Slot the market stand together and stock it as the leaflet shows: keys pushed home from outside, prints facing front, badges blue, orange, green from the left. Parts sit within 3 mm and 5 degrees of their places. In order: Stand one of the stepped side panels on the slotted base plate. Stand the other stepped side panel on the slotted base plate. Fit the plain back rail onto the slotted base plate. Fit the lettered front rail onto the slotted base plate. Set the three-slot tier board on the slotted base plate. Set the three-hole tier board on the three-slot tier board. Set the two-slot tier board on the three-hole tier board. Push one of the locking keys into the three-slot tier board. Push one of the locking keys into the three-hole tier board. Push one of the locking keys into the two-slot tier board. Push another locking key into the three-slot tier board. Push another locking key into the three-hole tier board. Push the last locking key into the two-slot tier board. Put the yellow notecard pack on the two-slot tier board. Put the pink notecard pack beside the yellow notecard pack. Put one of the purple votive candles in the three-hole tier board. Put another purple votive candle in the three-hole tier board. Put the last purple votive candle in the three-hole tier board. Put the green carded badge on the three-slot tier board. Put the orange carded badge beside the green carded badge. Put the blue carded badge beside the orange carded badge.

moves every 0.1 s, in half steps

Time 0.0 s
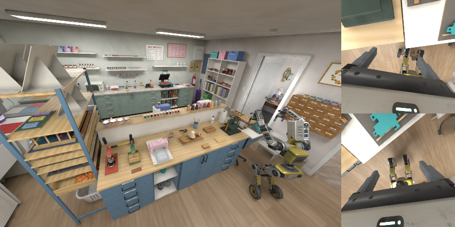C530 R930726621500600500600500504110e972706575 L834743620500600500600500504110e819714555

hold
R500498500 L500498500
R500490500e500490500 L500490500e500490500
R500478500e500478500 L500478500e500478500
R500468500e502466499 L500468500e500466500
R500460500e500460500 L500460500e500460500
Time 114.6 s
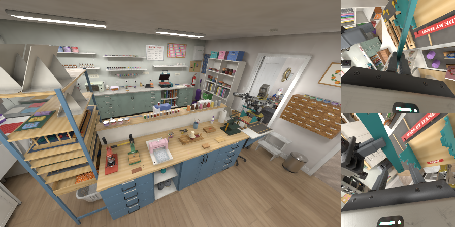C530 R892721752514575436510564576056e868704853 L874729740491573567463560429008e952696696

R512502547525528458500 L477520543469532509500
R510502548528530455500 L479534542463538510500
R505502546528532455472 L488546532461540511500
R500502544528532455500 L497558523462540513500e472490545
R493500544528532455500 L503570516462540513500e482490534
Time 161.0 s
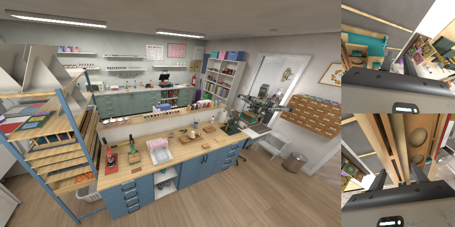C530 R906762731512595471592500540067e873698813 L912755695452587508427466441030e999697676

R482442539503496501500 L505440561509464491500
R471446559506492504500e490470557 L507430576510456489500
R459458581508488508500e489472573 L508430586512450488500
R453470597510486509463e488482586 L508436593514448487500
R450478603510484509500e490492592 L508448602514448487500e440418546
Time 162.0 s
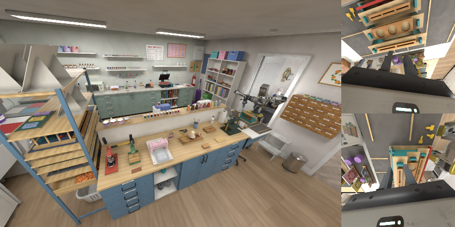C530 R884743777504599487579504561030e871691855 L916730746473596493500492400030e981662700

R465486568509490505500 L509488610512452488500e449458586
R477490547506492504500 L510490601511456491500
R489494525 L508492577510466493500
R496498506 L506494552507478495500
L502496525505488498500
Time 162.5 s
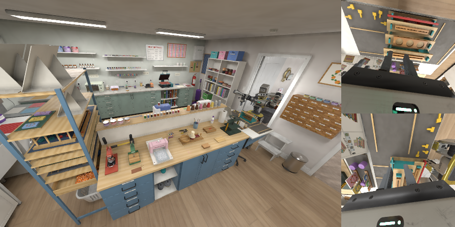C530 R879741788502600491575504565030e873693864 L919727770483598493534499406030e971654719

L499498507502496499500
hold
hold
B500500498
B500500489
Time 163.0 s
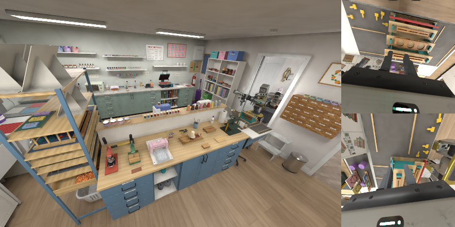C530 R879741788502600492576504565030e873693864 L919727771484598493536500407030e970653720

B500500472
R499500503 B500500456
L499500503 B500500450
B500500455
B500500470
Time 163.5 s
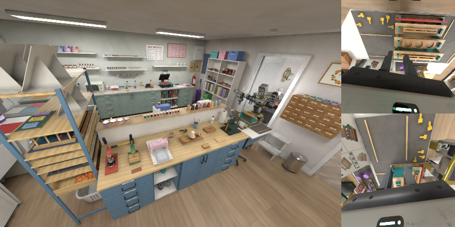C530 R878741803500600491584504553030e884693879 L915727781483598496522499402030e959653722

hold
L501500497
hold
hold
R500500500
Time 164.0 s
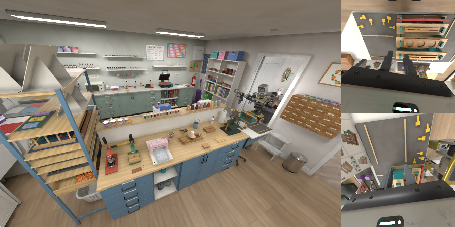C530 R878741805500600492585504552030e885693881 L915727782483598496520500402030e957653723

hold
hold
R500502500 L500502500
R500510500e500510500 L500510500e500510500
R500524500e500524500 L500524500e500524500
R500538500e500538500 L500538500e500536500
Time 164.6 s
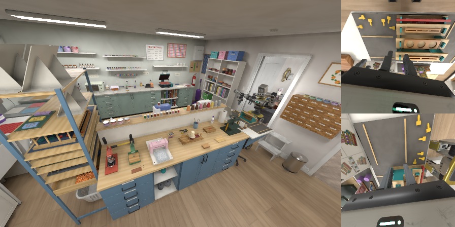C530 R878745805500600492585504552030e885695881 L915731782483598496520500402030e957656723

R500548500e500544500 L500548500e498542501
R500550500e500546500 L500552500e496544502
R500544500e500544500 L500546500e498542501
R500542500e500542500 L500542500e500542500
R500542500e500542500 L500540500e502542499
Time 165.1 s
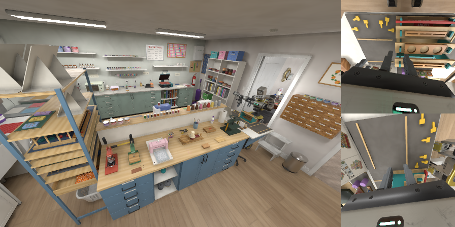C530 R878758805500600492585504552030e885707881 L915744782483598496520500402030e957667723

R498542501e500542500 L500540500e500542500
R498540501e500540500 L500540500e500542500
R500540500e500540500 L500540500e500542500
R502540499e500542500 L500540500e500542500
R500534500e500538500 L500534500e502540499
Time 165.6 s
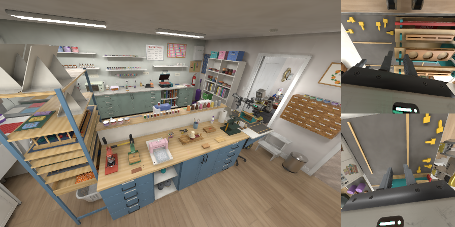C530 R878769805500600492585504552030e885719881 L915755782483598496520500402030e957679723

R500522500e502530499 L500522500e504534498
R500508500
hold
hold
hold
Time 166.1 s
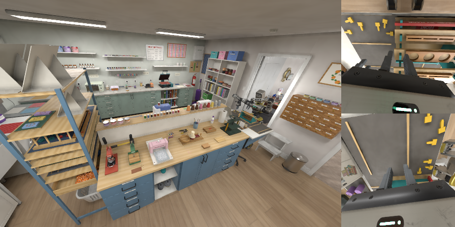C530 R878770805500600492585504552030e885722881 L915757782483598496520500402030e957683723

hold
L506520515
L515538528
L520554541
L523564551
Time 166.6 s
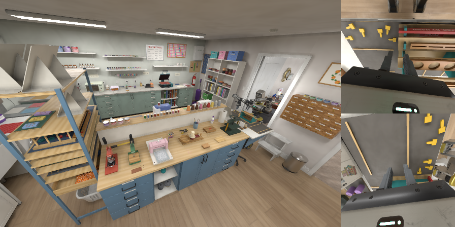C530 R878771805500600492585504552030e885722881 L918766789483598496520499402030e954683728

L526570559
L529572560
L525570550
L517564538
L505552522
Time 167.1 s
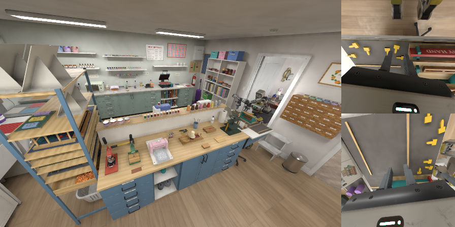C530 R878771805500600492585504552030e885722881 L924784802483598496520499402030e948685748

L499538507
L497520499
hold
L500500500
hold
L498502501
L496514500502502499500
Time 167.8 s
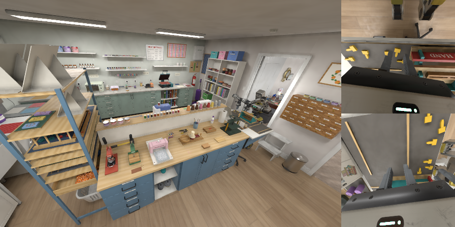C530 R878771805500600492585504552030e885722881 L923788802483598496520500402030e946687751

L494528501
L493536499
L494536501
L494532501e480520509
L496526500e478522501
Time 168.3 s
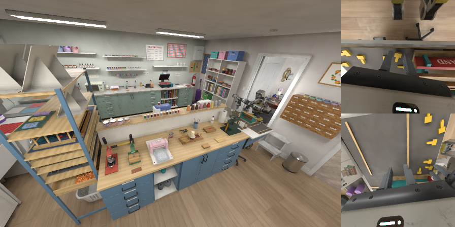C530 R878771805500600492585504552030e885722881 L922797802483599497519500402030e942691755

L497516499e483516497
L499508498e489510494
hold
hold
hold
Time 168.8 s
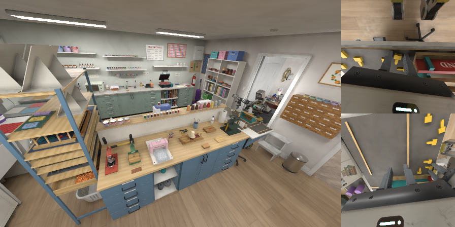C530 R878771805500600492585504552030e885722881 L921799802483599497519500402030e939693754

L501500502500500500470
hold
L498500501
hold
L500492500
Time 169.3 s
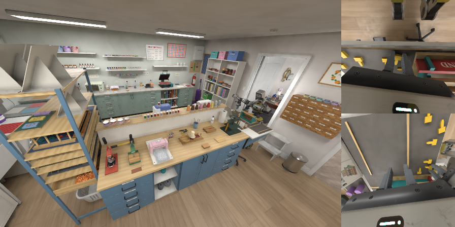C530 R878771805500600492585504552030e885722881 L921799802483599497519500402019e939694754

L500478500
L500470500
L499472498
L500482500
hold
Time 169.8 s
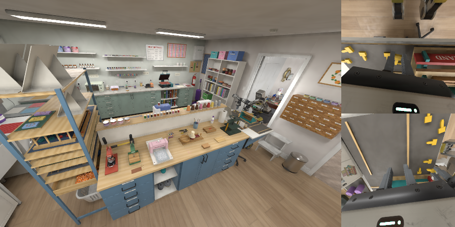C530 R878771805500600492585504552030e885722881 L921793802483599497519500402019e941691750

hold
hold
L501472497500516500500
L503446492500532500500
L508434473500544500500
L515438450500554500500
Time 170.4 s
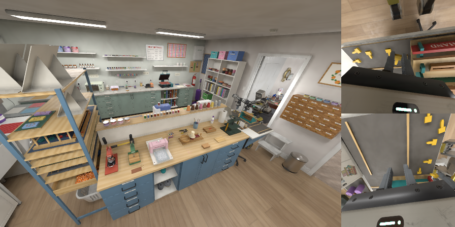C530 R878771805500600492585504552030e885723881 L922783799483599501498500400019e943690740

L521452425500558500500
L527470407500556500500
L529480397499556498500
L530484395497556499500
L530484395498556501500
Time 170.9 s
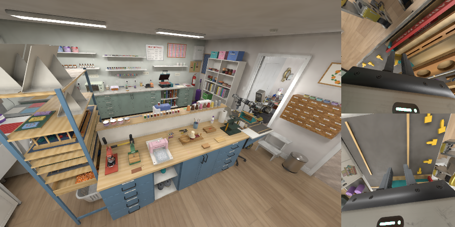C530 R878771805500600491585504552030e885723881 L929774775485598510447501415019e954697703

L530484395498556501500e589564384
L531484392499556498500e600570399
L531488392499552498500e607576415
L531496392497544499500e609578434
L531506392497534499500e609578454
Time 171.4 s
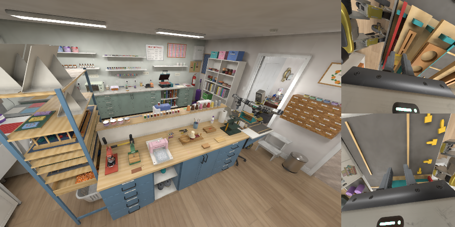C530 R878771805500600492585504552030e885722881 L937771746491598516413500450019e982717677

L529518393497520499500e609576469
L528528396499510498500
L526532405
L520534421
L507538457
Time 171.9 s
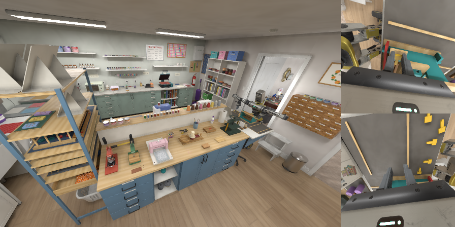C530 R878771805500600492585504552030e885722881 L944778720493598517409501459019e999737673

L499536492
L495522504498500501500
hold
hold
hold
L501502502
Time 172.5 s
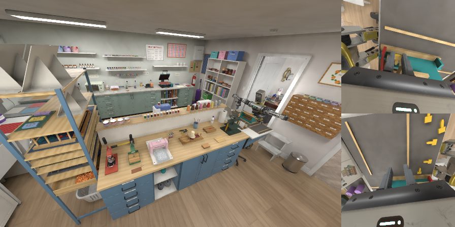C530 R878771805500600492585504552030e885722881 L944783719493598516409500459019e999738673

L503506501503500501500
L501506502
L500504504
L496500506
L496500506
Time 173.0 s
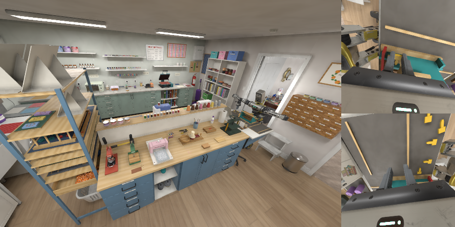C530 R878771805500600492585504552030e885722881 L944784720493598517409500459019e999739673

L497500508
L498498510
L496498511
L494498511
L495498509
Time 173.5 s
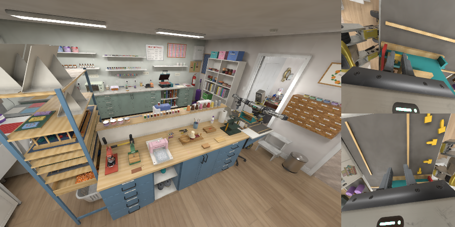C530 R878771805500600492585504552030e885722881 L943784722493598517409500459019e999737672

hold
hold
hold
L500498500501498502510
L500498500501498502508
L500500500500500500500
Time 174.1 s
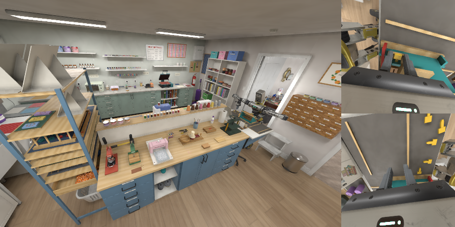C530 R878771805500600492585504552030e885722881 L943784723492598517409500459027e999737672

hold
L505500491
L511498475497500499500
L512498473
hold
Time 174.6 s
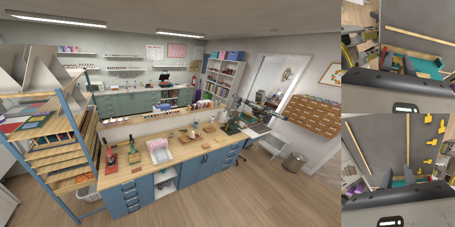C530 R878771805500600492585504552030e885722881 L945784719493598516409500459027e999739673

L501500497500500500486
hold
hold
hold
hold
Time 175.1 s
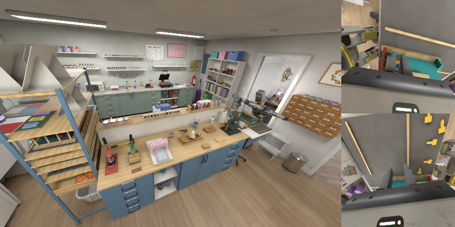C530 R878771805500600492585504552030e885722881 L945783719492598516409500459013e999739673

hold
L499500503
L496500511
L493500518
L491500519
L493500514
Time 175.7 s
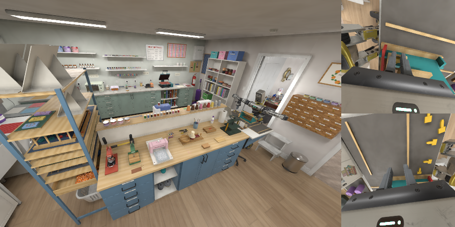C530 R878771805500600492585504552030e885722881 L943784722493598516409500459013e999737672

hold
L500500500
L502500495
R489500496 L505484491
R470500487 L507458490
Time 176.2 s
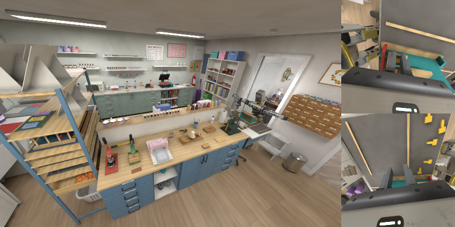C530 R877771805500600492586504552030e885722881 L944782721493598516409500459013e999737672

R451500478 L503436512495502498500e480464500
R440502472 L501428548489502496500e442432502
R441502476 L498428575486502493514e413408510
R455500483 L498434589486502493500e399396529
R473500488 L493446597483502492500e389390547
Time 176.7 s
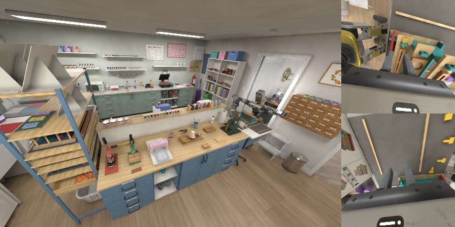C530 R863771799501600492585504552030e881722873 L944764735496600506408499460027e991718675

L485466605483502492500e381392572
L475494607483500492500e378408589
L467522602485500491500e377430603
L460542598486502493500
L456554594487502495500
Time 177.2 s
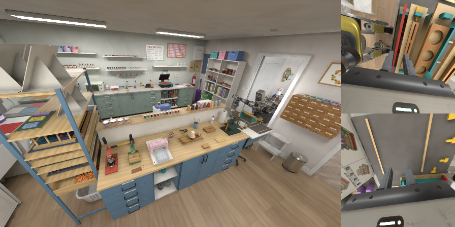C530 R862771798500600492585504552030e881722872 L937764762504599489408499462027e958696701

L452556589487502495500
L444554586486502493500
L434548584486502493500e423522622
L426542579487502495500e438530617
L423538573487502495500
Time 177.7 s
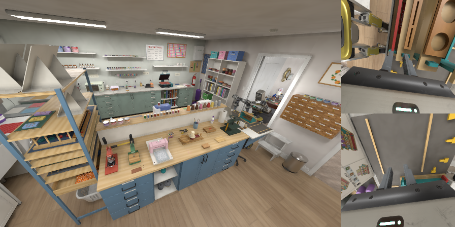C530 R862771798500600492585504552030e881722872 L921777785510596475407500463027e935699734

L424538566487502495500
L441540546490502498500
L472544515
L494536496
hold
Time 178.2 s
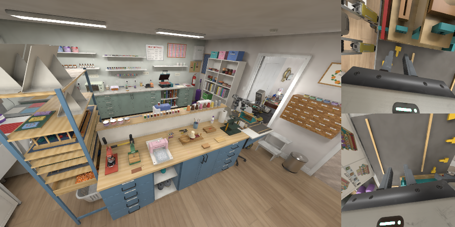C530 R862771798500600492585504552030e881722872 L910787794512594468407500464027e927709749

L499504498500500500500
hold
hold
L500514496
L502530490
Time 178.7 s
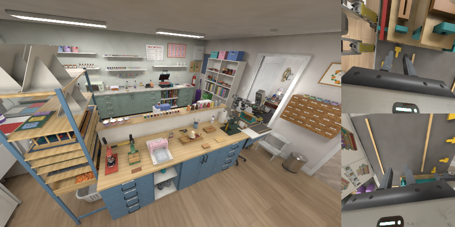C530 R862771798500600492585504552030e881722872 L910789794512594468407500464027e927709749

L503536488
L505536487
L506532489e490520491
L502528490e487528486
L501518493e491520489
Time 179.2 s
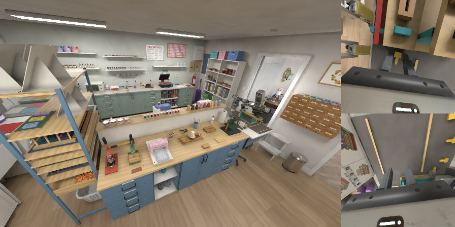C530 R862771798500600492585504552030e881723872 L911798791512594468407500464027e924715746

L501508497
hold
L500500500
L500500500500500500473
hold
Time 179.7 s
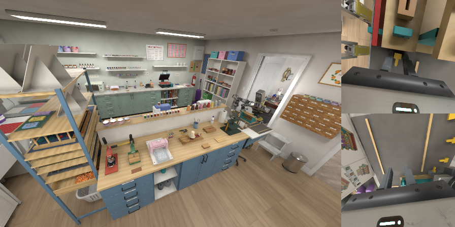C530 R862771798500600492585504552030e881722872 L911799790512594468407500464018e924715746

hold
hold
L500496500500502500500
L497484503500508500500
L492472508500516500500
L488476512499526498500
